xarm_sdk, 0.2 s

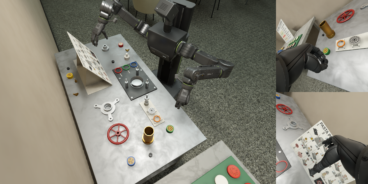R 523 -221 285, 0 0 -100, 100 0 0, 81, tips 13 -10 103, 18 89 104, 3 89 105, -11 90 102, -24 88 86. L 510 406 121, 1 1 -100, -96 -27 -1, 15, tips 14 -28 103, 20 -56 105, 5 -55 105, -9 -36 47, -18 -35 43. Base. Camera 1050 546 916, -46 -39 -80, -65 76 0
right.set_servo_cartesian([523.3, -220.5, 284.6, -179.8, 0.0, 90.0])
right.set_gripper_position(850)
right.move_thumb(12.5, -10.3, 103.3)
right.move_index(17.8, 89.0, 104.3)
right.move_middle(3.3, 89.5, 105.3)
right.move_ring(-10.6, 89.9, 102.2)
right.move_little(-23.7, 87.8, 85.8)
left.set_servo_cartesian([509.7, 405.9, 121.1, -179.6, 0.4, -74.4])
left.set_gripper_position(157)
left.move_thumb(13.7, -27.7, 103.3)
left.move_index(19.7, -55.7, 105.1)
left.move_middle(4.8, -54.7, 104.7)
left.move_ring(-8.8, -35.8, 46.8)
left.move_little(-18.2, -34.7, 43.1)
base.move(0.0, 0.0, 0.0)

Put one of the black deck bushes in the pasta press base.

right.set_servo_cartesian([523.4, -220.3, 284.9, -180.0, 0.0, 90.0])
left.set_servo_cartesian([493.9, 351.8, 136.5, -180.1, 0.2, -79.4])
left.set_gripper_position(5)
left.move_thumb(14.3, -38.1, 99.9)
left.move_index(18.7, -49.0, 103.2)
left.move_middle(4.9, -49.4, 103.2)
left.move_ring(-9.1, -36.1, 46.4)
left.move_little(-17.7, -33.9, 43.7)
